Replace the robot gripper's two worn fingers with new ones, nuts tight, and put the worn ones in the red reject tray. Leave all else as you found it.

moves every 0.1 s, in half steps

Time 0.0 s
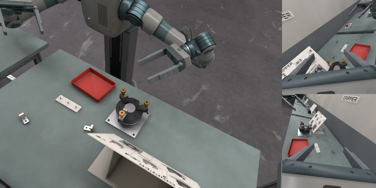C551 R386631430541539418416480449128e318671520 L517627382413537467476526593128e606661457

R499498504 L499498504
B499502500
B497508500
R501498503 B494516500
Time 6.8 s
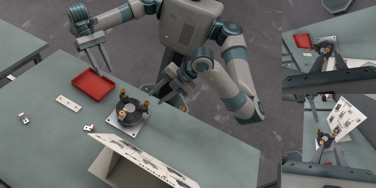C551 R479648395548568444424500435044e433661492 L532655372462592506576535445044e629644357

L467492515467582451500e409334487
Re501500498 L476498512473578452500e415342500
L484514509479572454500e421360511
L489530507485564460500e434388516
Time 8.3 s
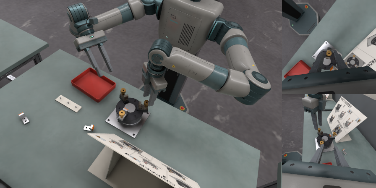C551 R479648395548567444424500435044e433661492 L527663374500600500536500407044e609609357

hold
hold
hold
R504498501 L502500501500502500497
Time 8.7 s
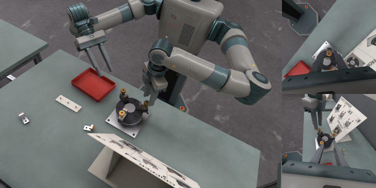C551 R479648395548567444424500435044e433660492 L528663375500600500536500407044e610609357

L498508499500516500500
L494520500500532500500
L492524499500544500500
L496522500500554500500
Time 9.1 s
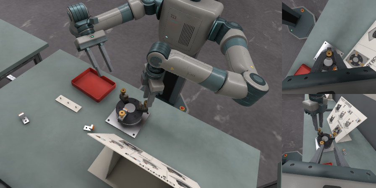C551 R479648395548567444424500435044e433660492 L526666374501600500520500402041e609611357

L498514499500582500500
L502508501500610500500
L502504501499632502500e498512499
L501504503500642500500
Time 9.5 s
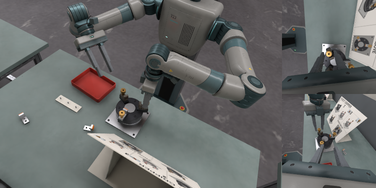C551 R479648395548567444424500435044e433660492 L526668374500600500460500408041e608614357

L504504501500646500500
L504504501500640500500
L502502501500602500500
L502500501500558500500
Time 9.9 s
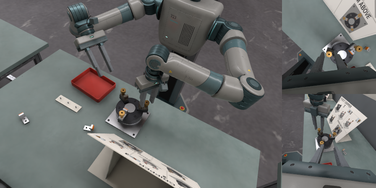C551 R479648395548567444424500435044e433660492 L526669374501600500410500456041e608616357

hold
L502498501499506502460
hold
hold
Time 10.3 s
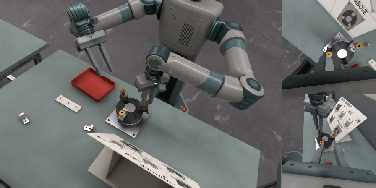C551 R479648395548567444424500435044e433660492 L526669374500600500408500461024e608616357

L502498501500500500500
L502498501500492500500
L502498501500454500500e497490501
L502498501500410500500
L502498501500374500500
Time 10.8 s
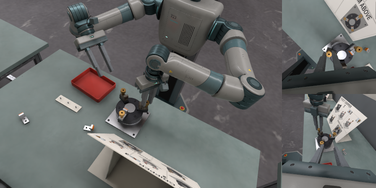C551 R479648395548567444424500435044e433660492 L526669374500600500418500443024e608615357

L502498501500360500500
L502498501500354500500
L502498501500352500500
L502498501500352500500e502486501
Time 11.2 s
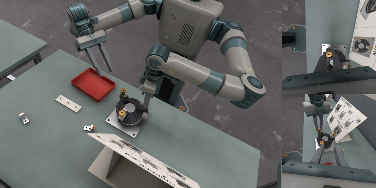C551 R479648395548567444424500435044e433660492 L526669374500600500484500401024e608614357

L502498501500352500500
L502498501500352500500
L502498501498352499500
L502496501498352499500
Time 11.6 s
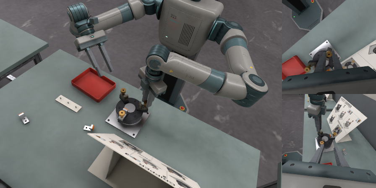C551 R479648395548567444424500435044e433660492 L526669374500600500562500422024e609612357

L502496501498352499500
L502496501498352499500e499486502
L502496501498352499500
L502496501498352499500
